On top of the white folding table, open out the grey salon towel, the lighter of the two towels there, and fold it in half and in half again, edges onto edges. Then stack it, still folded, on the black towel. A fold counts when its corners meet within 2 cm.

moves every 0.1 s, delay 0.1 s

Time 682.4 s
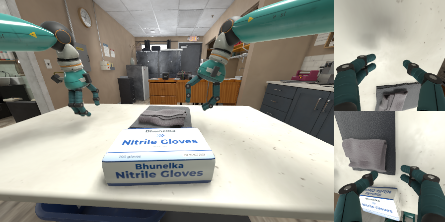C520 R528529351465593509592536483050t500466645i512533647m488533647e584476281 L424535356501597525505475597060t500539646i512462647m488462646e390486274 E503520

R500508502505513512500
R499508502505513512500
R499509502505513512500
R499510502505512512500
R499509502505512512500
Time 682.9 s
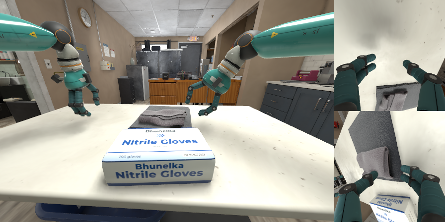C520 R527534352449582527574558466050t500466645i512533647m488533647e596484275 L424535356501597525505475597060t500539646i512462647m488462646e390486274 E503520

R499507502505511510500
R499506502504508508500
R499504501502506506500
R499503500501504504500 L500500500
R500501500501502502500
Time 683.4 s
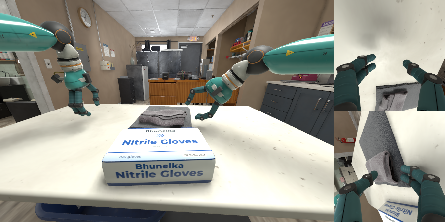C520 R526537353443571541558571459050t500466645i512533647m488533647e603490269 L424535356501597525505475597060t500539646i512462647m488462646e390486274 E503520

R500501500501501501500
hold
hold
R498496500499504500500t500496500i500504500m500504500
R496492500499509499500t500495500i500505500m500505500
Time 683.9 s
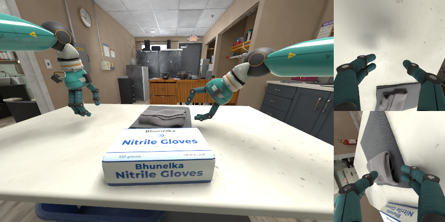C520 R526537353443570543556572459050t500466645i512533647m488533647e604491269 L424535356501597525505475597060t500539646i512462647m488462646e390486274 E503520

R494489499499513498500
R492488498498515498500
R491489498498516498500
R489491499498517498500
R488494499498517499500
